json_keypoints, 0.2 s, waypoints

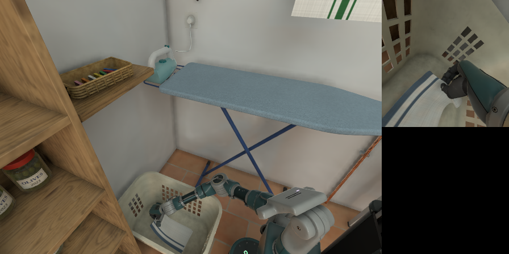R 674 -125 89, 2 1 -100, 100 1 2, 1, tips 15 42 122, 21 58 125, 4 60 124, -13 56 122, -28 57 110. Camera 220 311 1320, 33 -70 -63, -91 -42 0
{"arm": {"points": [671.7, -126.8, 208.7, 663.1, -125.6, 88.6, 684.3, -125.3, 88.9], "thumb": [15.4, 42.3, 121.8], "index": [21.0, 57.5, 124.6], "middle": [4.4, 59.7, 123.9], "ring": [-12.5, 56.2, 122.2], "little": [-27.9, 57.4, 109.6]}}

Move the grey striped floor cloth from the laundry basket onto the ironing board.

{"arm": {"points": [670.6, -126.9, 212.8, 662.0, -125.5, 92.7, 682.0, -125.2, 92.9], "thumb": [17.4, 57.3, 115.8], "index": [20.4, 47.5, 120.8], "middle": [4.5, 56.6, 122.5], "ring": [-12.4, 56.0, 121.8], "little": [-27.8, 57.4, 109.6]}}
